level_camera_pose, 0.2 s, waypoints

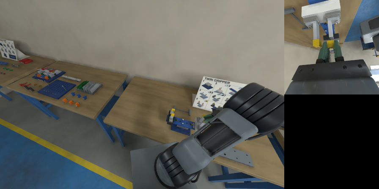R 416 550 305, -56 80 19, -31 1 -95, 16. Base. Head -10 46. Camera 763, 0 72 69, 100 0 0
R604637326444580519469501405016 B500500500 E500500

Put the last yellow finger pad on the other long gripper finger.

R604638326444581520468501405001 E501500
